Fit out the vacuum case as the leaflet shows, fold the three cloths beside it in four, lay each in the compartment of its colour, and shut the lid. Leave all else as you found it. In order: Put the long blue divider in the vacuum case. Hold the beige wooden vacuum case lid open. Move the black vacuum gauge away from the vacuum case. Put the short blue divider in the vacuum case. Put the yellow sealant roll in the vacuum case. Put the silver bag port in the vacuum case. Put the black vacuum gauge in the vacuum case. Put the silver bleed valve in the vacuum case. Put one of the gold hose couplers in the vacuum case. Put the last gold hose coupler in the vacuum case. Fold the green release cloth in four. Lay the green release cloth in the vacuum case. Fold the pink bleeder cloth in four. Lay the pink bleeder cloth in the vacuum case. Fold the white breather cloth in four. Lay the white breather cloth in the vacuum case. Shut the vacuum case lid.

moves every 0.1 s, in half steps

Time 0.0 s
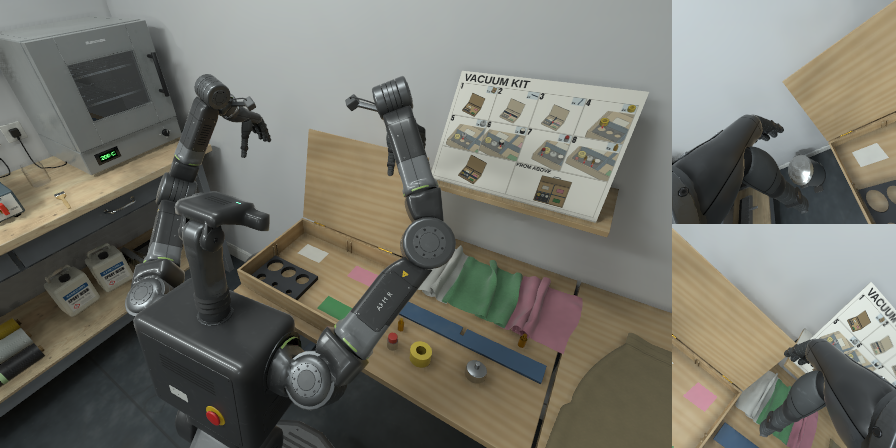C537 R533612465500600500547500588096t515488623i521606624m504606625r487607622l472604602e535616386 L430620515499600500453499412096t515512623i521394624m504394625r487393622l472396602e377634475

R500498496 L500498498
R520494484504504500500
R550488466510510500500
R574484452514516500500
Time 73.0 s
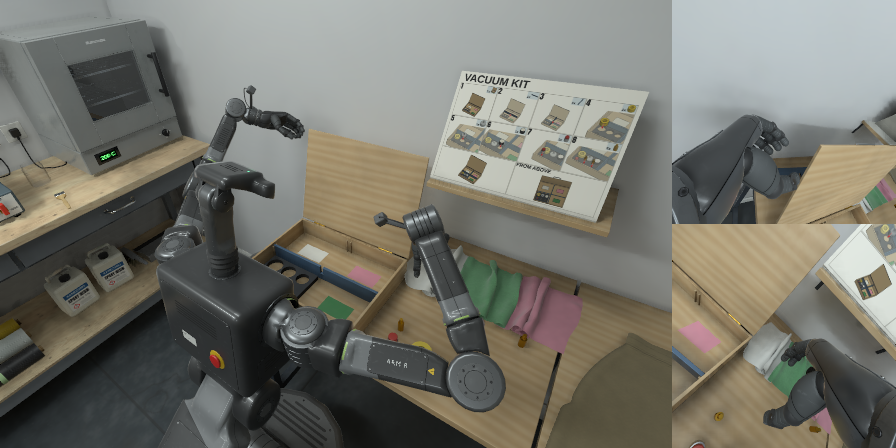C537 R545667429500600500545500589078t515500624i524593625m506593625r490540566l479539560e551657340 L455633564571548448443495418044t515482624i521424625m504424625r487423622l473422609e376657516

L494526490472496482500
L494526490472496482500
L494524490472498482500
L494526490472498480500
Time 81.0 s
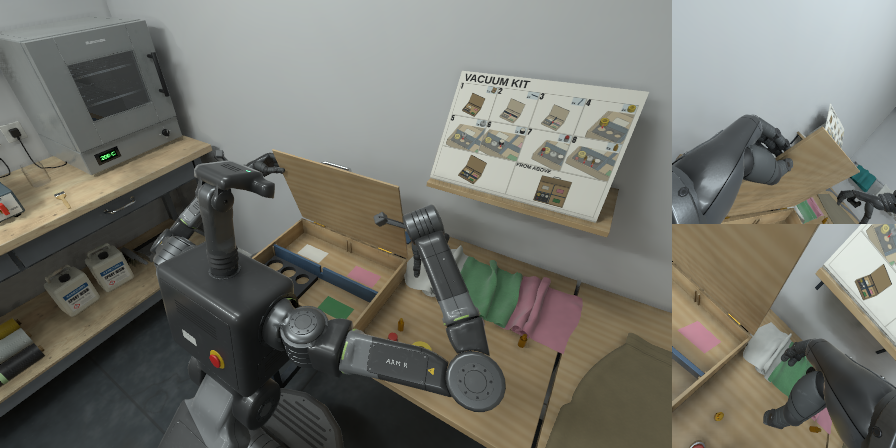C537 R545667429500600500545500589078t515500624i524593625m506593625r490540566l479539560e551657340 L447644522582501442445529422000t514459623i522445625m504444624r488444622l472444609e343700494

L494496490502502498500
hold
hold
L492500488504500496500
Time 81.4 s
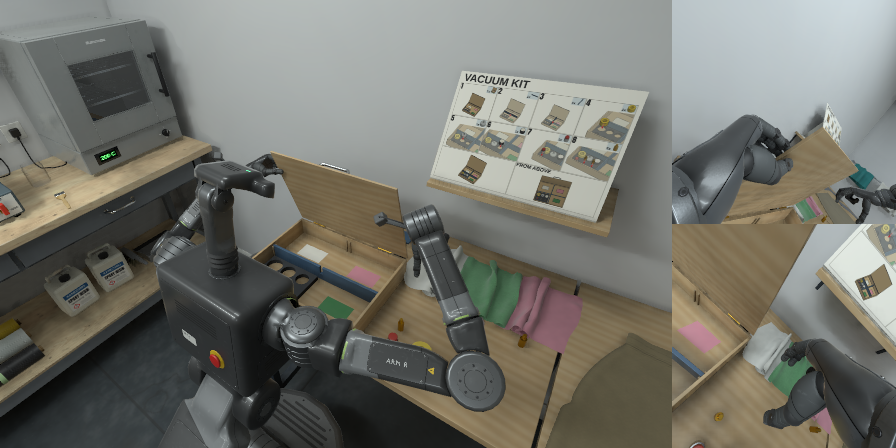C537 R545667430500600500545500589078t515500624i524593625m506593625r490540566l479539560e551657340 L445645521581501441444531423000t514459623i522445625m504444624r488444622l473444609e343701493

L484506476510500492500
L478512464514500490500t507471485r500506497l501501500
L474518460518500488500
L470524454522500486500
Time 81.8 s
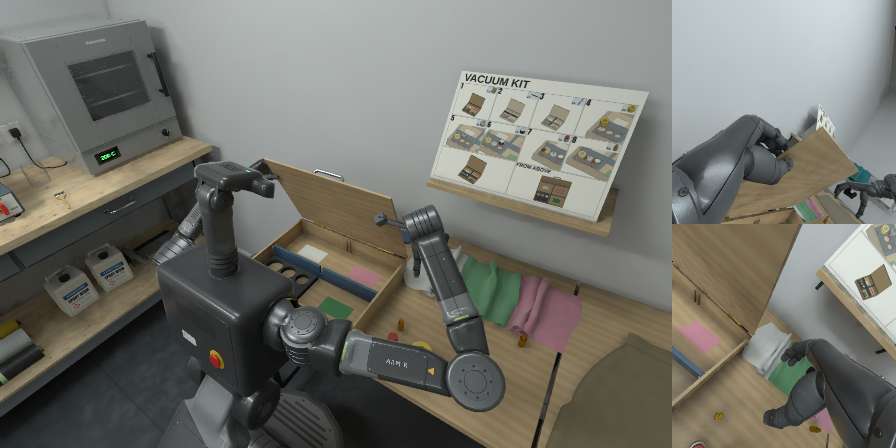C537 R545667429500600500545500590078t515500624i524593625m506593625r490540566l479539560e551657340 L441648515581501442447543427000t515460623i522445625m504444624r487444622l473444609e343710487

L468528452522502484500
L468532452522502484500e520564440
L470534454522502484500e522560438
L472536458522500486500
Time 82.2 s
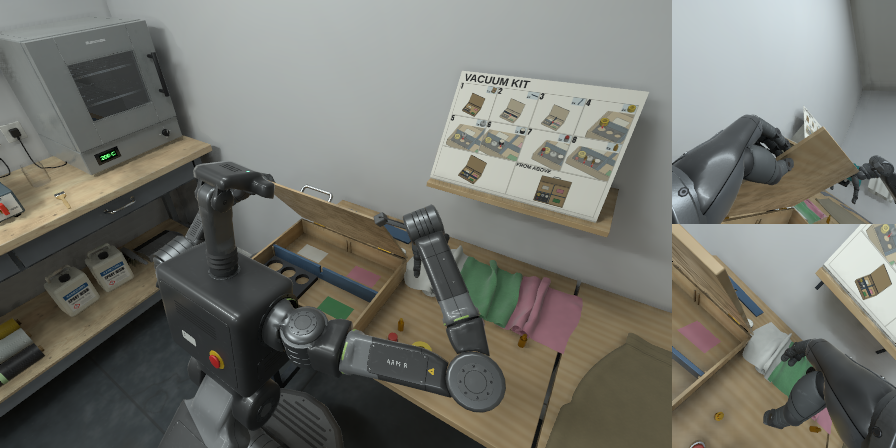C537 R545667429500600500545500589078t515500624i524593625m506593625r490540566l479539560e551657340 L435654505581500442453560435000t515460624i523445624m504444624r487444621l474444609e347723474

L476534464520500486500
L484526474514502490500
L490516482510502494500t507471485i497516493r501505498l499501500
L496508492
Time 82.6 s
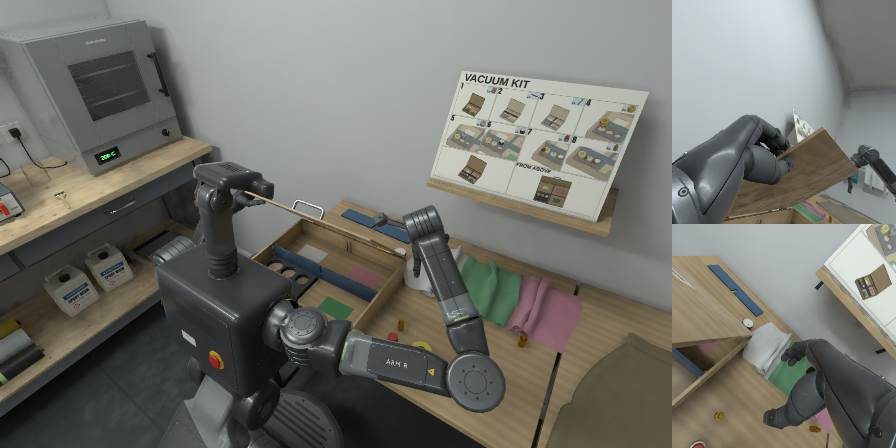C537 R545667429500600500545500589078t515500624i524593625m506593625r490540566l479539560e551657340 L431660500582501442459571443000t515460624i522445624m504444624r487444621l473444609e352731465

hold
Li500515494l500502499
L500498500
hold
L498502496502500498500
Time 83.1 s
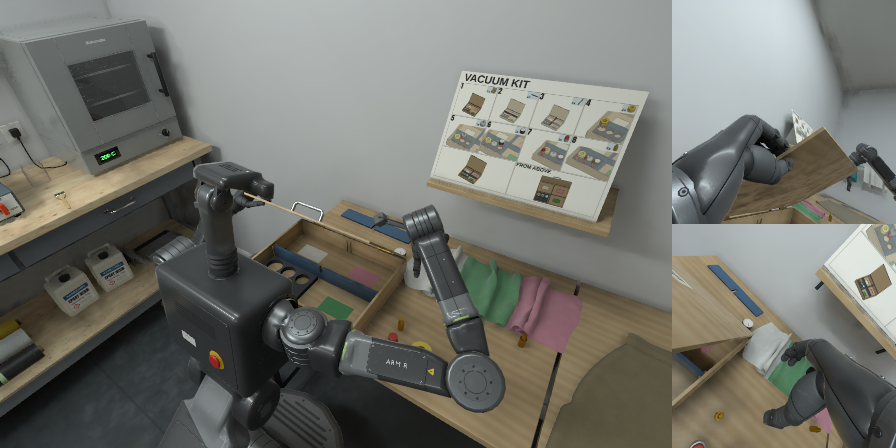C537 R545667429500600500545500590078t515500624i524593625m506593625r490540566l479539560e551657340 L430661499581501442459571443000t516460624i521445625m504444624r488444621l473445609e353731465

L494512488506500496500
L488524480510500492500
L482534474516500488500
L482540472518500488500
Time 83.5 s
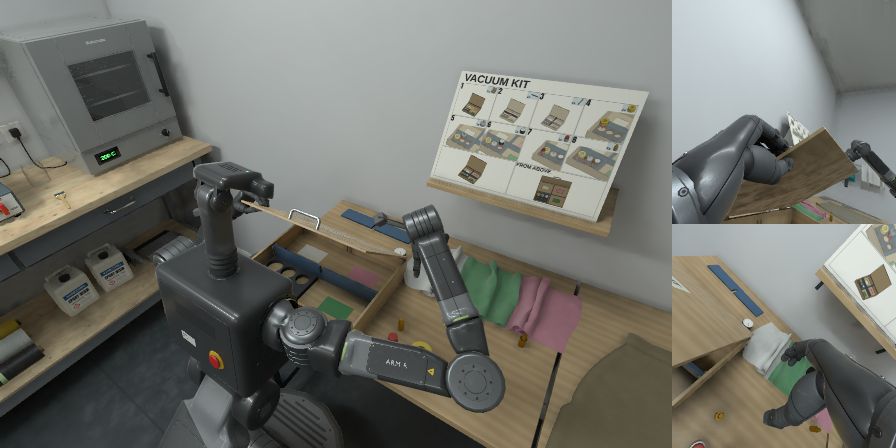C537 R545667429500600500545500589078t515500624i524593625m506593625r490540566l479539560e551657340 L428665496581501442463578449000t516460624i521445625m504444624r488444621l473445609e357735458

L482542474518500488500
L484542476520500486500
L486544478520500486500t506471485i499515493l499501500
L488540480516502488500
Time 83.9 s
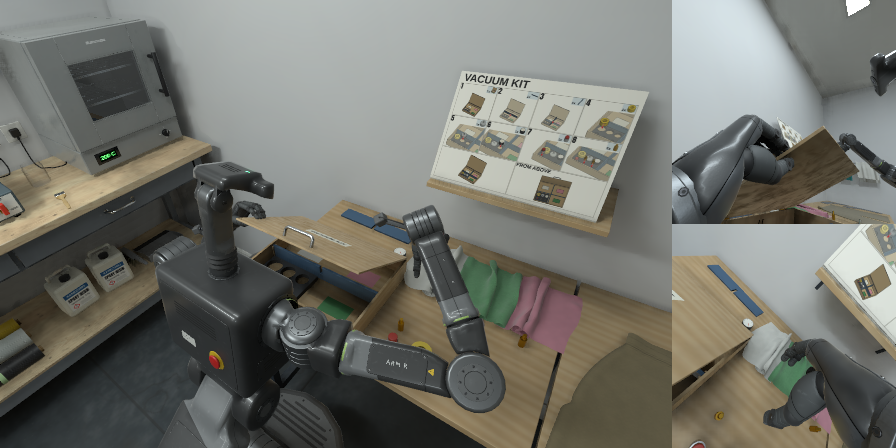C537 R545667429500600500545500589078t515500624i524593625m506593625r490540566l479539560e551657340 L424674491582500442472588461000t516460624i521445625m504444624r488444621l473445609e363739449

L492530486512502492500
L496516492508500496500
hold
L500500500
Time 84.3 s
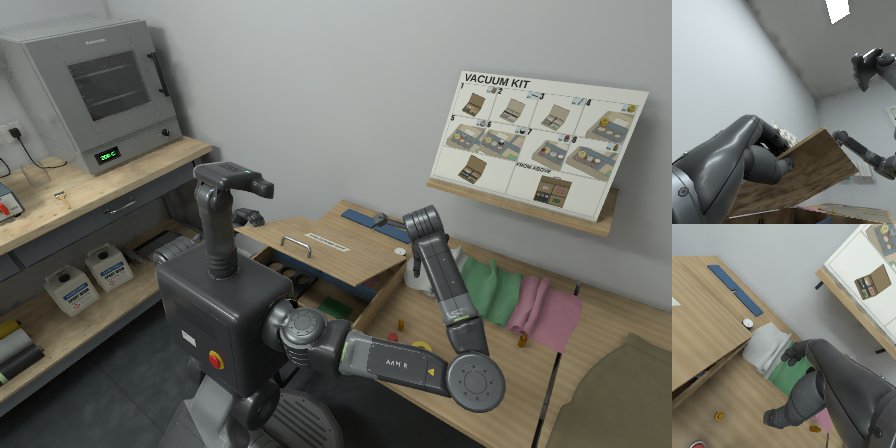C537 R545667429500600500545500589078t515500624i524593625m506593625r490540566l479539560e551657340 L423679489582500442476591466000t516460624i521445625m504444624r488445621l472445609e365740446

hold
hold
R506516522500488500500t500502500i500496500m500497500
R514534544500476500500t500505500i500494500m500495500
R520544554500468500500
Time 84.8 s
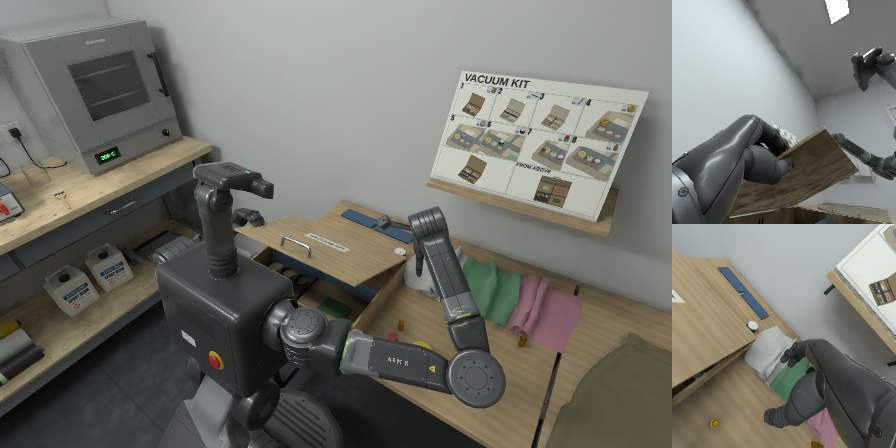C537 R547671435500600500534500594072t515502624i524589625m506590625r490540566l479539560e552658342 L423679489582501442476591467000t516460624i521445625m504444624r488445621l472445609e365740446

R520540554500468500500t500505500i500495500m500495500 Lt505471485m500506497r500504498l501502500
R518540554500470500500t500504500m500495500
R518540554502470500500t500504500
R518542554502470498500t500504500i500497500
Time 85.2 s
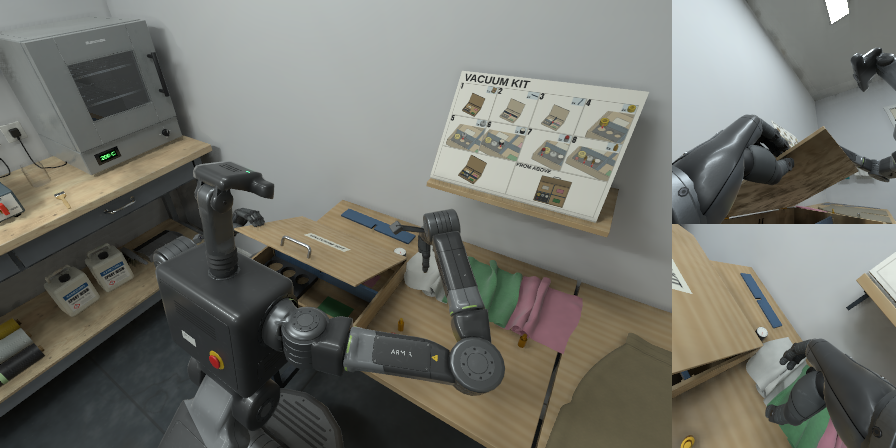C537 R551680446500600500512500599062t515507624i524585625m506585625r490540566l479539560e554661349 L423679489582501442476591467000t516460624i521445625m504444624r487445621l473445609e365740446

R516542554502470498500t501512500i500493500m500495499r500500497l500500498
R516542554502470500500t500502500i500499500m500499500r500500499l500500499
R514540552500470500500t500499500i500502500m500501500r500500501l500500501
R502534554500478500500r500500502l500500501
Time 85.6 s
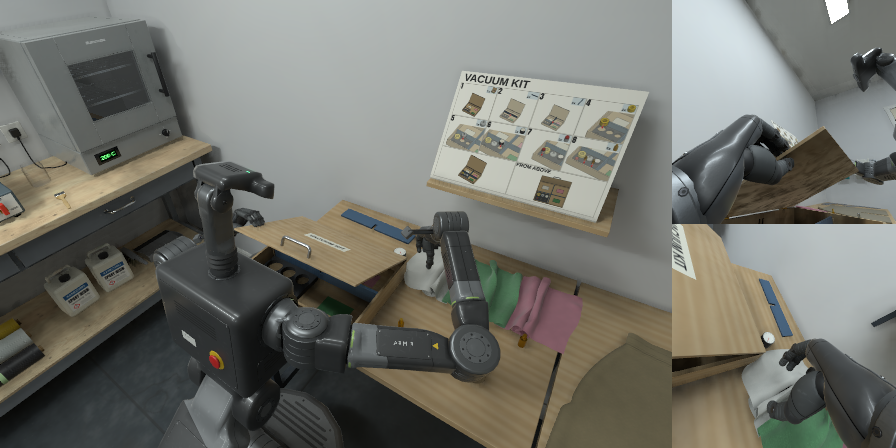C537 R555689457500600500491500600057t515511625i524583625m506584625r490540566l479539559e555665359 L423679489582501442476591467000t516460624i521445625m504444624r487445621l473445609e365740446

R488526556502488500500e504506550
R480522556502494498500 Lt504471485l499501499
R478520554500496498500
R476520556500494500500
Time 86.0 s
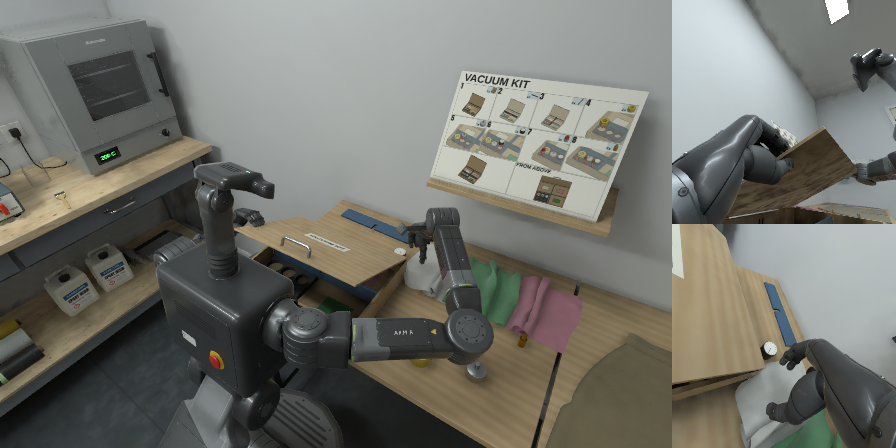C537 R551694469500600500486500599060t515509625i524584625m506584625r490540566l478539560e556667370 L423679489582501442476591467000t516460624i521445625m504444624r487445621l472445609e365741446

R478522556500494500500
R478522554502494500500
R478522554502494500500
R478522554500494500500
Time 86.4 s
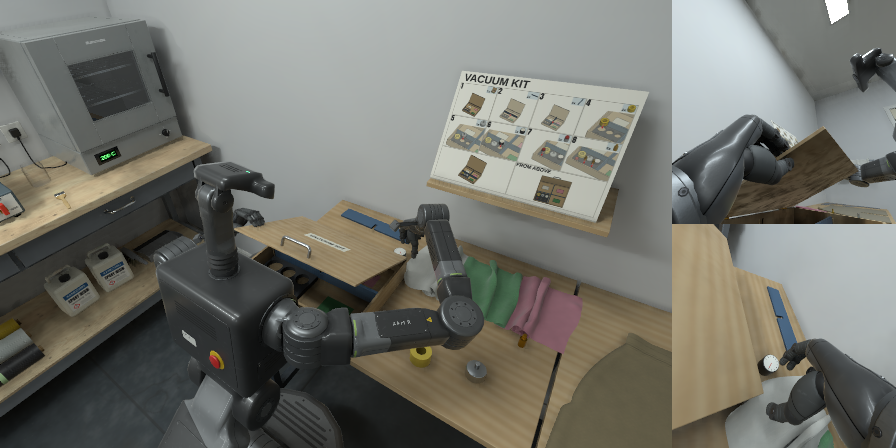C537 R546699481500600500481500598060t515509625i524584625m506584625r490540566l478539560e555669381 L423679489581501442476591467000t516460624i521445625m504444624r487445621l472445609e365741446

R478522554500494500500
R478522554502494498500
R480520550502494498500 Lt503471486r501503499l501502500
R486512532
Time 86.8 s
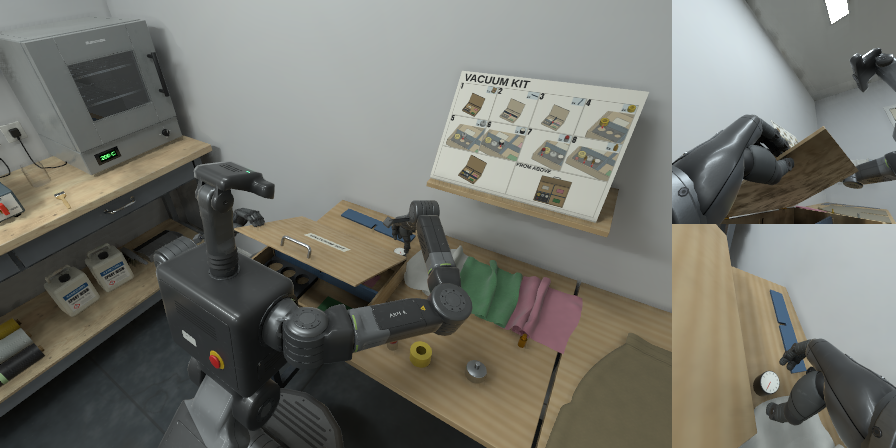C537 R542704492500600500477500597060t515509625i524584625m506584625r490540566l478539560e552672392 L423679489581501442476591467000t516460624i521445625m504444624r488444621l472445609e365741446

hold
hold
hold
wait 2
R502498498
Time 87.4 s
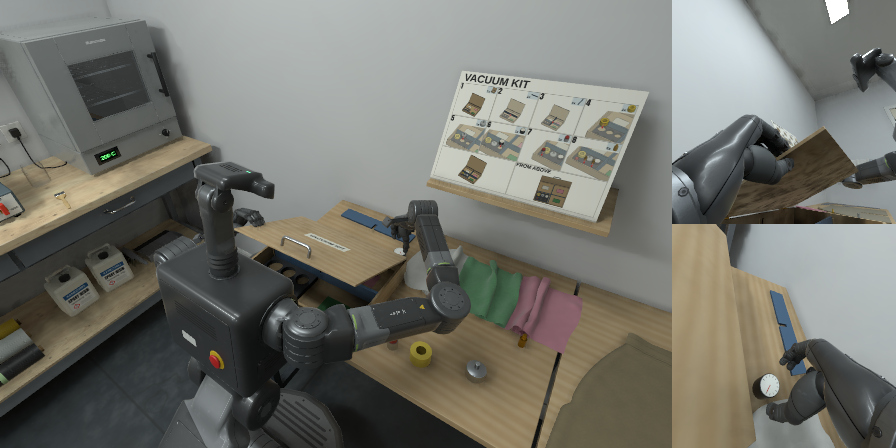C537 R542704492500600501477499597060t515509625i524584625m506584625r490540566l478539560e552672393 L423679489581501442476591467000t516460624i521445625m504444624r488444621l473445609e365741446

hold
hold
hold
R500508502
R498518504
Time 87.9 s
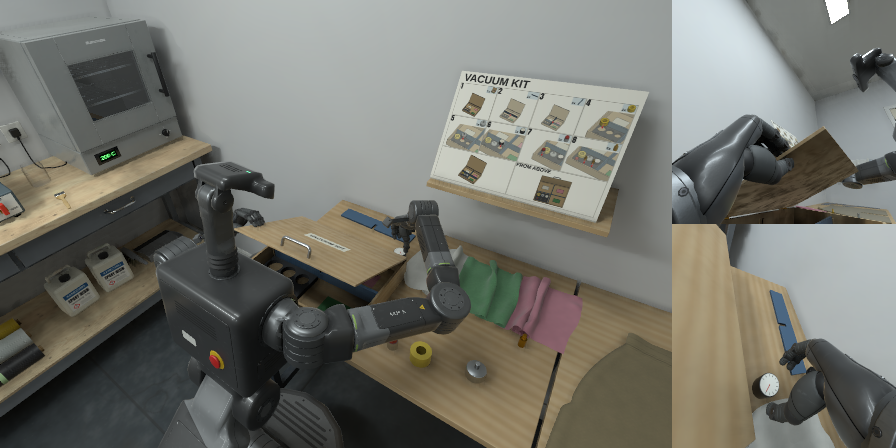C537 R543704492500600501477499597060t515509625i524584625m506584625r490540566l478539560e552672393 L423679489581501442476591467000t516460624i521445625m504444624r488444621l473445609e365741446

R498524506
R500522506e498502504
R500522506
R498520506500500500500
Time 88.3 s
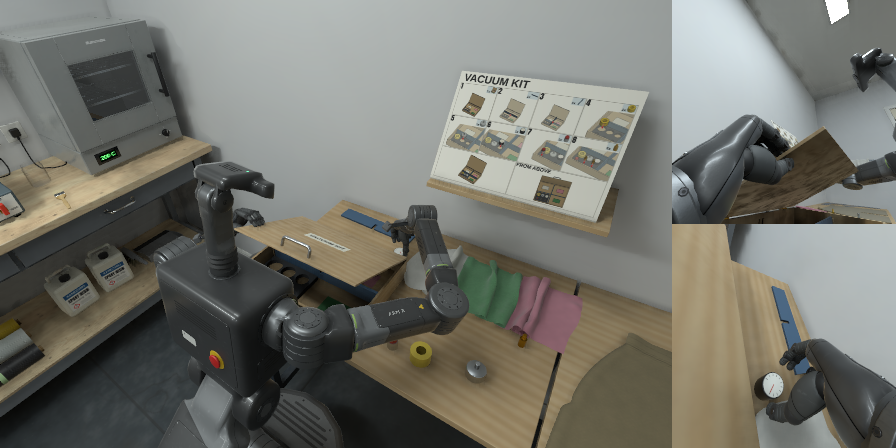C537 R542710494500600501477499597060t515509625i524584625m506584625r490540566l478539560e551674394 L423679489581501442476591467000t516460624i521445625m504444624r488444621l473445609e365740446

R498526502
R500528500
R500532498
R500530500
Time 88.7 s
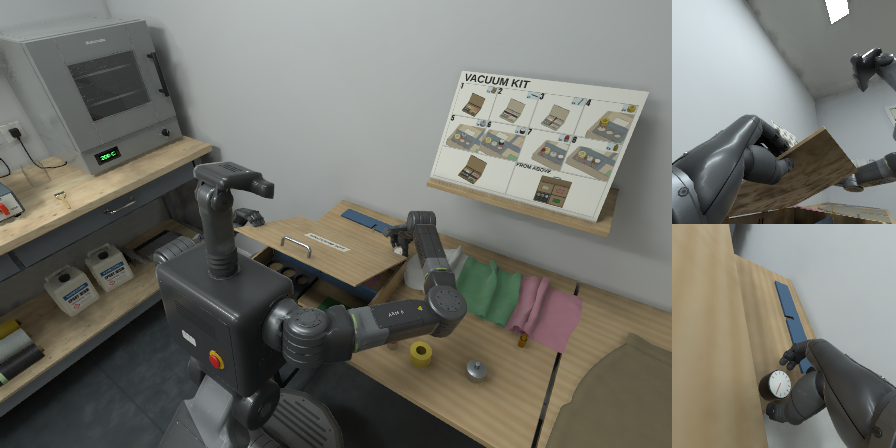C537 R542716494500600500477500597060t515509625i524584625m506584625r490540566l478539560e551676394 L423679489581501442475591467000t516460624i521445625m504444624r488444621l473445609e365741446

R500518500
hold
Lt502471485
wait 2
Rt500505500i500495500m500495500
hold
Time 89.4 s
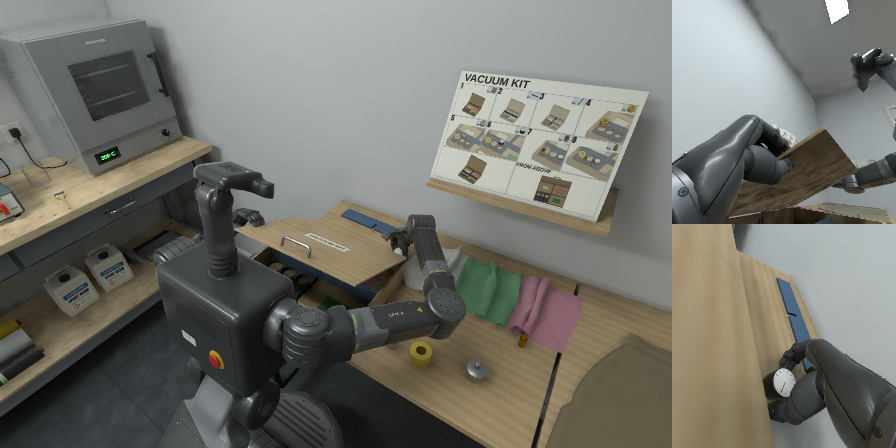C537 R542718495500600500477500597058t515510625i524584625m506584625r490540566l478539560e550678394 L423679489581501442475591467000t516460624i521445625m504444624r488444621l473445609e365741446

Rt500505500i500495500m500495500
Rt500504500i500495500m500495500
Rt500504500i500495500m500495500
Rt500504500i500495500m500495500
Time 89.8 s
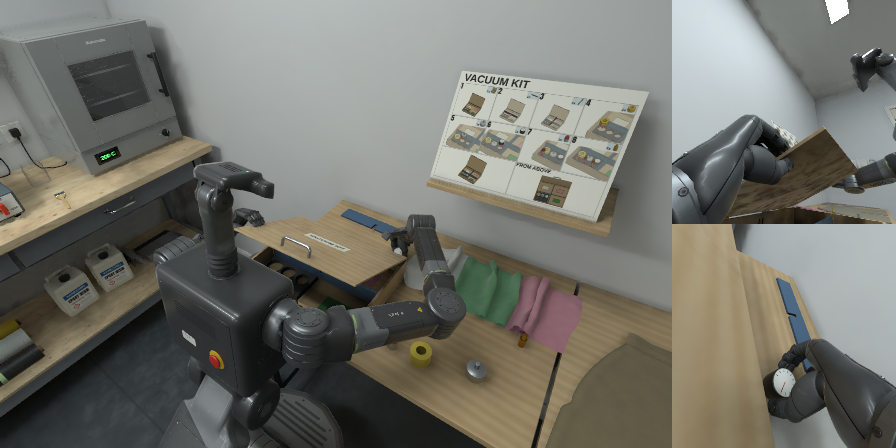C537 R542718495500600500477500597046t515516625i524577625m506577625r490540566l478539560e550678394 L423679489581501442476591467000t516460624i521445625m504444624r488444621l473445609e365741446

Rt500504500i500495500m500495500
Rt500504500i500495500m500495500
Rt500501500i500495500m500495500
Ri500499500m500499500
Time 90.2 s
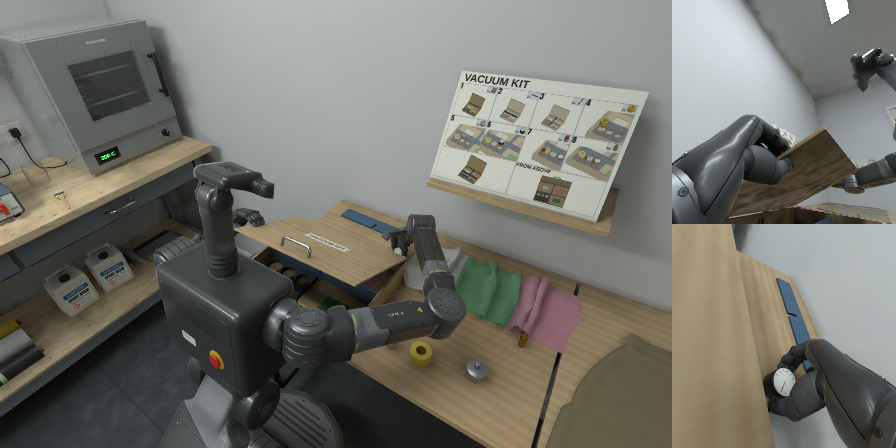C537 R542718495500600501477500597039t515517625i524572626m506571626r490540566l478539560e550678394 L423679489581501442476591467000t516460624i521445625m504444624r488444621l473445609e365741446

Rt501509498i500497499m500497499r500500499l500500499
Rt501518497i499494499m500495498r500500497l501500497
Rt502523495i499491498m500492497
Rt501520496m500491497r500500497
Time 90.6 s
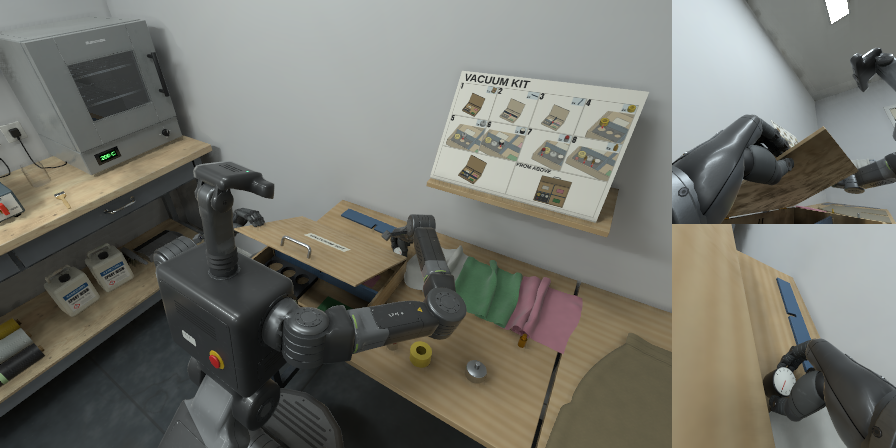C537 R542718495500600500477500597036t515520624i524572625m506572625r490540564l479539557e550678394 L423679489581501442476591467000t516460624i521445625m504444624r488444621l473445609e365741446

Rt502521496i499488498m499489497r500500497l501500497
hold
Rt502521495r500500497
Rm500490497r500500497l500500498
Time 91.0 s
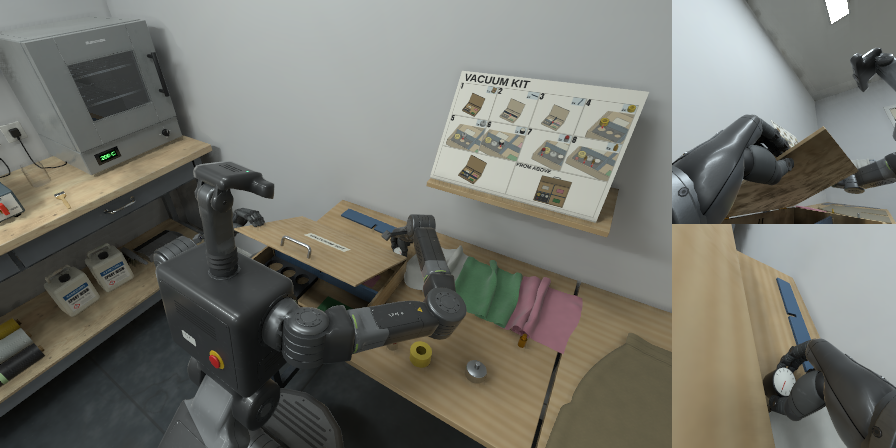C537 R542718495500600501477500597036t515520625i524572626m506571625r490540560l479539554e550678394 L423679489581501442476591467000t516460624i521445625m504444624r488444621l473445609e365741446

Lt502471486r500502499
R500496498
R500482498r500501498l500501498
R500466498
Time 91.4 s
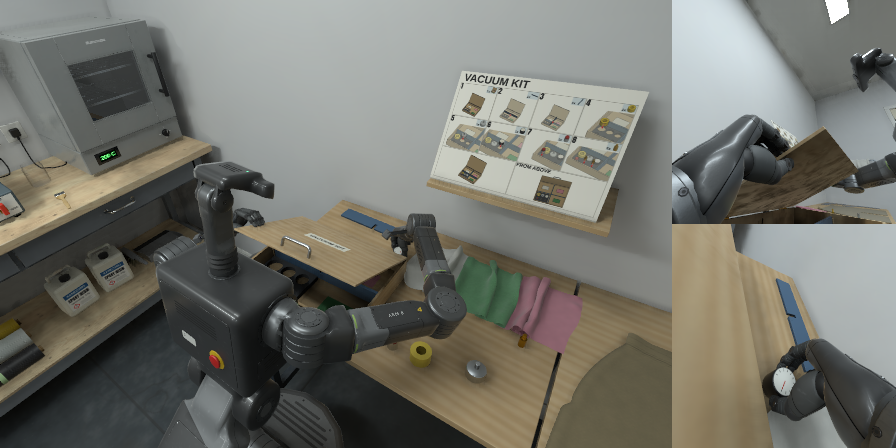C537 R542716494500600501477500597036t515520625i524572626m506571625r490540558l479540552e551677394 L423679489581501442476591467000t516460624i521445625m504444624r488444621l473445609e365741446

R500458498
R502458496i498489497r500501499l500501499
R502458496
R504456494
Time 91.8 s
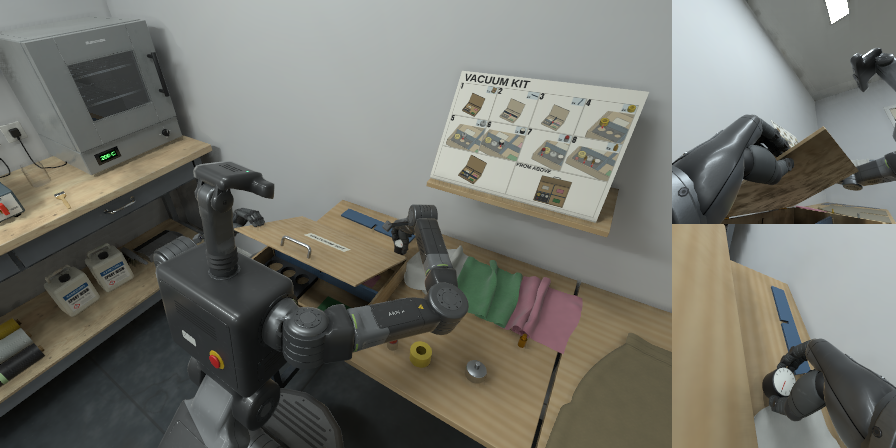C537 R543708494500600501477500597036t515520625i524572625m506571625r490541557l478541551e551674394 L423679489581501442475591467000t516460624i521445625m504444624r488444621l473445609e365741446

R512458478r499501499l500501500
R522458458
R528460446
R530462444e514480450
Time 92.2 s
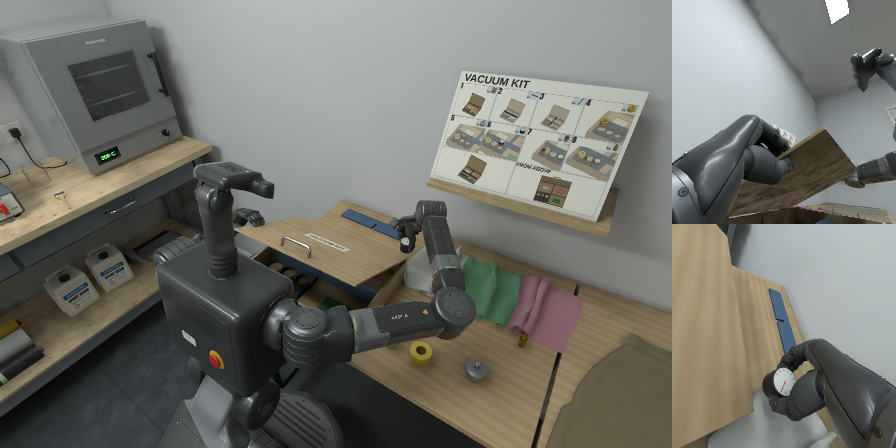C537 R547700485501600501477499597036t515520625i524572625m506571625r490542556l478542551e553671388 L423679489581501442475591467000t516460624i521445625m504444624r488444621l473445609e365741446

R526472438
R522486434
R518494430
R518494430
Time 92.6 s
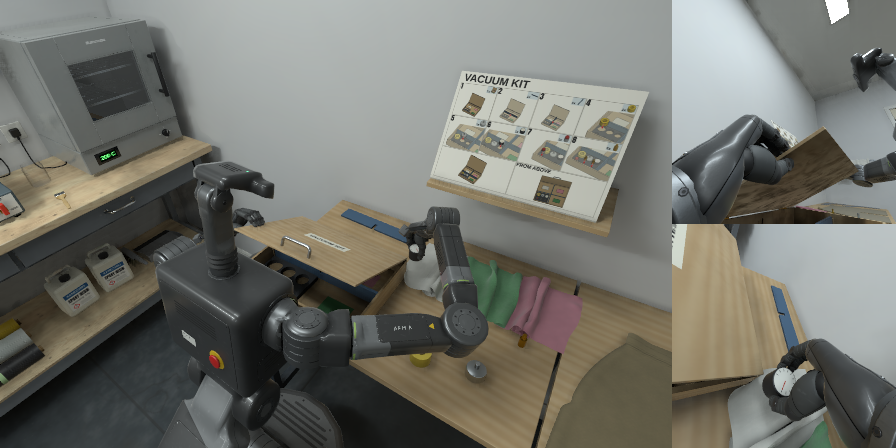C537 R552697472501600501477499597036t515520625i524572625m506571625r490542556l478542551e556669375 L423679489581501442475591467000t516460624i521445625m504444624r488444621l472445609e365740446

R518494430
R516498430
R500510432
R482524432
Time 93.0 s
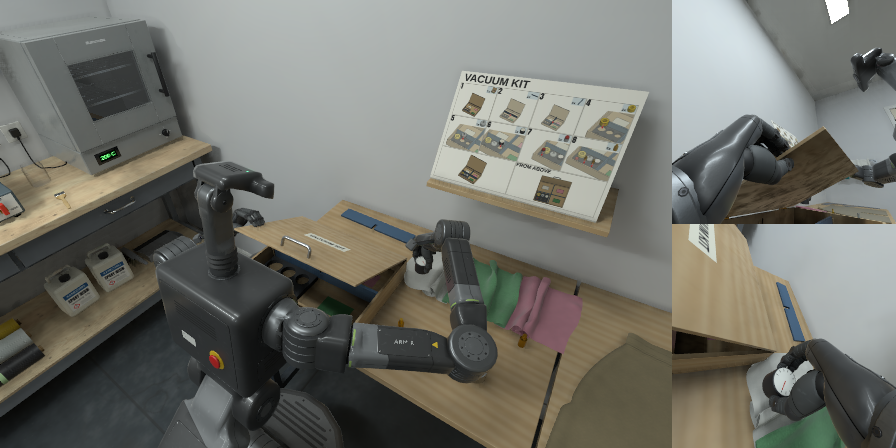C537 R553699457501600501477499597036t515520625i524572625m506571625r490542556l478542551e555669361 L423679489581501442475591467000t515460624i521445625m504444624r488444621l472445609e365740446

R472534430
R470534430
R470534432
R472534438
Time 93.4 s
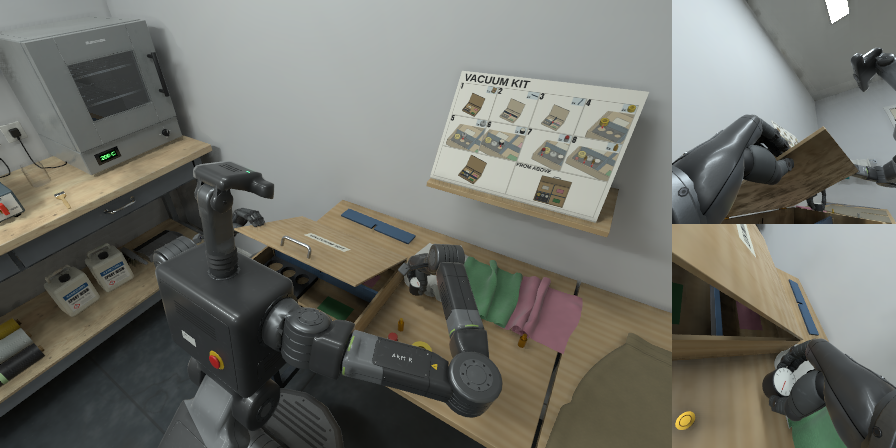C537 R547706443501600501477499597036t515520625i524572625m506571625r490542556l478542551e552669345 L423679489582501442475591467000t515460624i521445625m504444624r488444621l472445609e365740446

R482536458
R492538482
R496540496
R498538498
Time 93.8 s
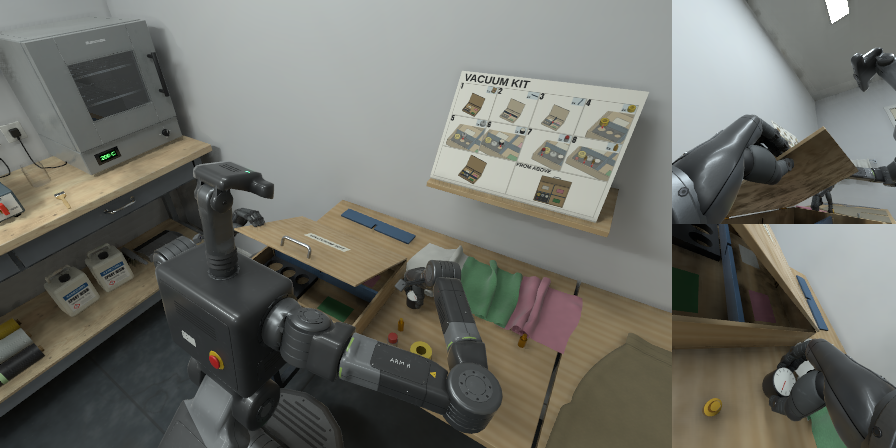C537 R545715439500600501477500597036t515520625i524572625m506571625r490542556l478542551e550668338 L423679489582501442475591467000t515460624i521445625m504444624r488444621l472445609e365740446

R498522498 Lt501471485i499516492r500501500
hold
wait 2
R500500500
hold
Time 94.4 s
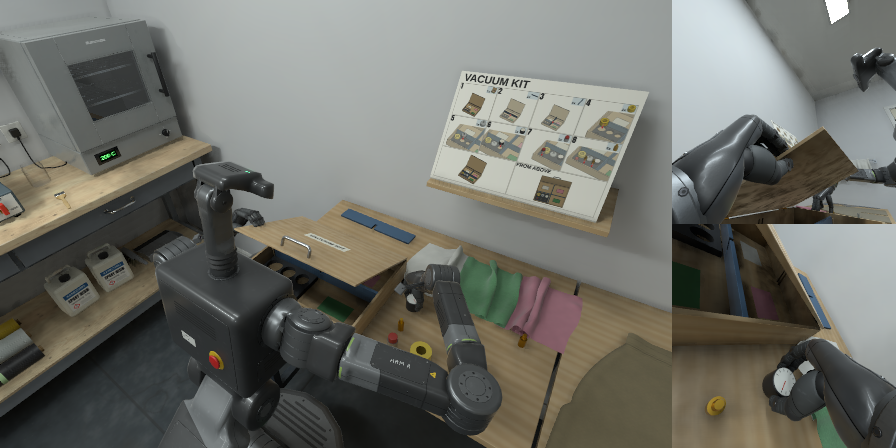C537 R545716438500600501477499597036t515520625i524572625m506571625r490542556l478542551e550669338 L423679488582501442475591467000t515460624i519445624m504444624r487444622l472445609e365740446

hold
R500502502
R500506502
R498506502
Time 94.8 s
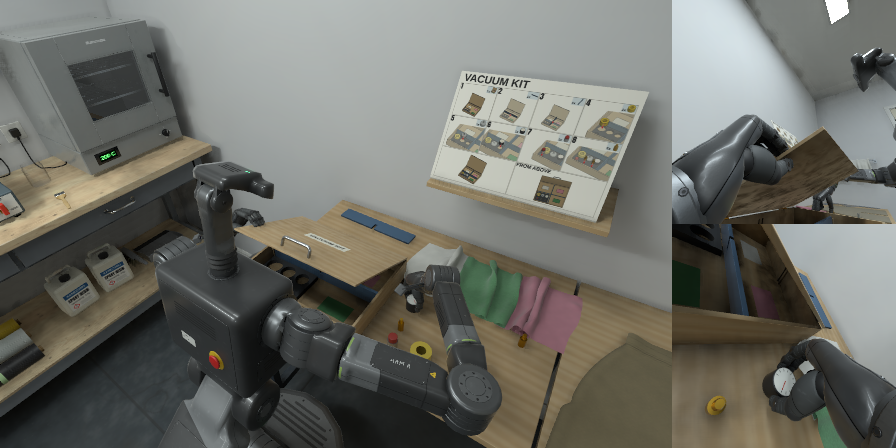C537 R545717438500600501477500597036t515520625i524572625m506571625r490542556l478542551e550669338 L423679488582501442475591467000t515460624i519445624m504444624r487444622l472445609e365740446

R498506502
R500506502
R500506500
R500506500
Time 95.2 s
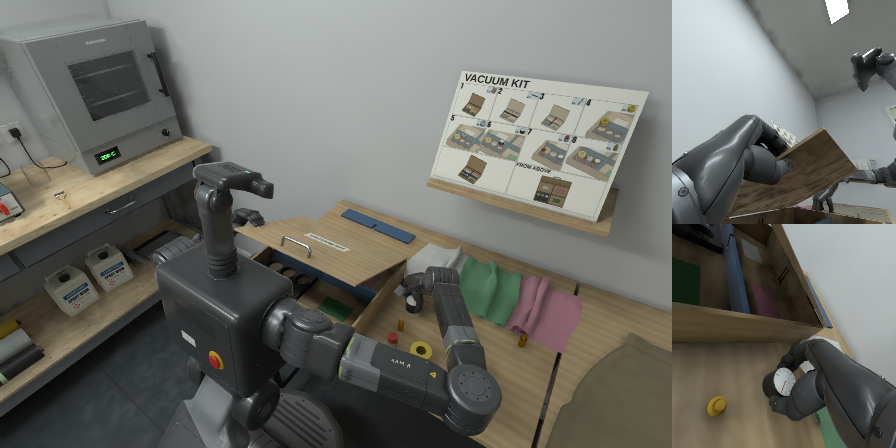C537 R545719439500600501477499597036t515520625i524572625m506571625r490542556l478542551e550669338 L423679488582501442475591467000t514460624i519445624m504444624r487444622l472445609e365740446

R500498500 L500498502
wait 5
Rt501513498i499493499m500494498r500501500
Rt500502500i500499500m500499500r500501500
Rt500499500i500501500m500501500r500499500
Rt500499500i500502500m500501500r500499500
Rt500498500i500502500m500502500
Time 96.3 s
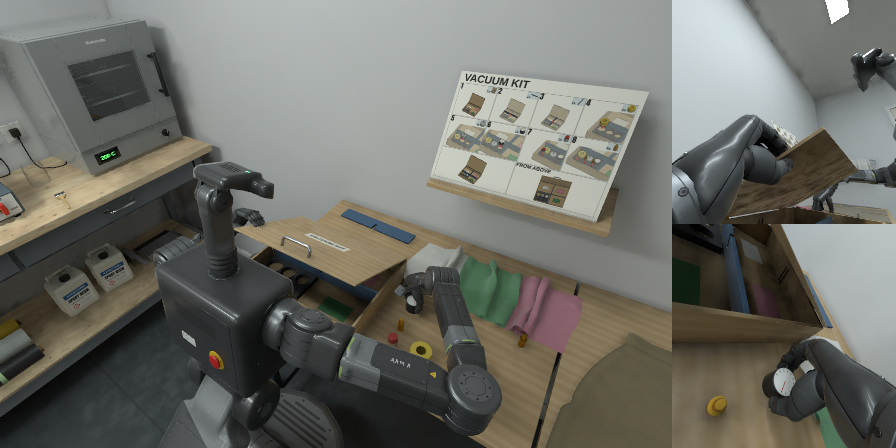C537 R545718438500600501477499597041t515518625i524574626m506573626r490541556l478542551e550669338 L423679488582501442475591467000t514460624i519445624m504444624r487444622l472445609e365740446

Rt500498500i500502500m500503500
Rt500493500i500507500m500508500r500499502l500499502
Rt500492500i500509500m500510500r500499504l501498503
Rt500494500l501498506
Rr500500506l500499504 Lt503472486i501515493r500502499l500502499
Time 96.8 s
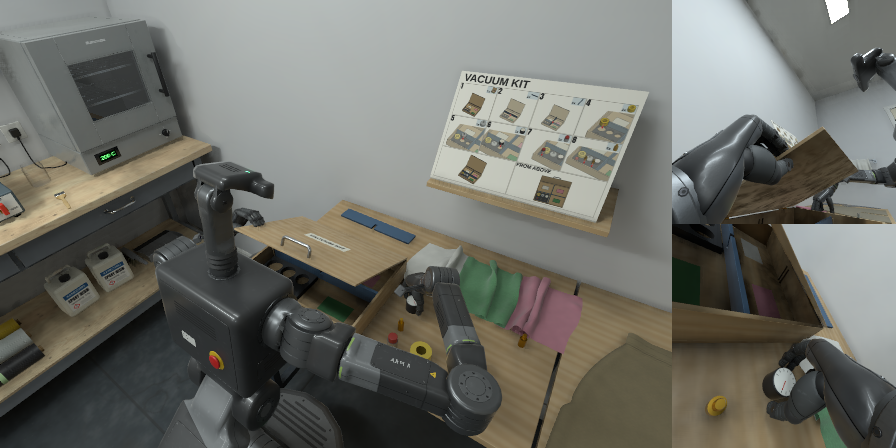C537 R545718438500600501477500597057t515510625i524582626m506583626r490540560l479540554e550669338 L423679488582501442475591467000t514460624i519445624m504444624r487444622l472445609e365740446

hold
Rr500500504l500500502
hold
Rr500500502l501500502
Rt500501500
hold
